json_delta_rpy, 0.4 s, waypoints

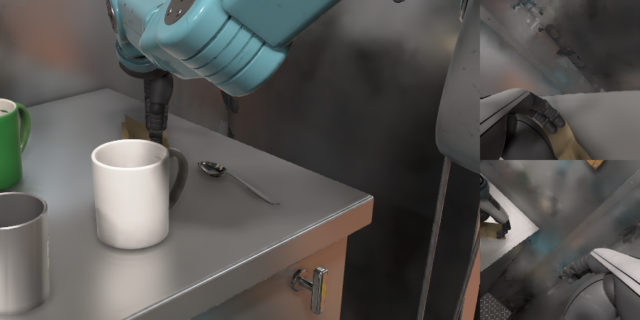R 398 -97 216, 0 0 -100, 100 0 0, 96, tips 15 -12 123, 21 106 124, 4 106 125. L 563 129 15, 1 0 -100, -76 65 0, 59, tips 15 -10 125, 21 -83 126, 4 -84 125. Camera -209 740 400, 65 -65 -40, -70 -71 2

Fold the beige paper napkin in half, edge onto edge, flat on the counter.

{"right": {"position": {"x": 0.4, "y": 0.1, "z": -0.1}}, "left": {"position": {"x": -16.7, "y": -6.5, "z": -2.7}, "rotation": {"roll": -0.1, "pitch": 0.0, "yaw": -16.4}, "grip": 0.48, "thumb": {"thumb_x": 0.7, "thumb_y": -6.4, "thumb_z": -0.9}, "index": {"index_x": 0.0, "index_y": 6.5, "index_z": 0.0}, "middle": {"middle_x": 0.0, "middle_y": 6.2, "middle_z": 0.0}}}
